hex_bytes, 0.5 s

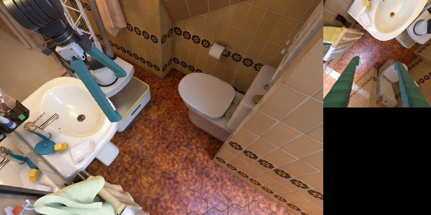R -201 647 420, 24 97 1, 0 -1 100, 190. Camera 952, -3 88 48, 100 3 0

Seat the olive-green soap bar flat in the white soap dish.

5EC8B787A7D27816E1000
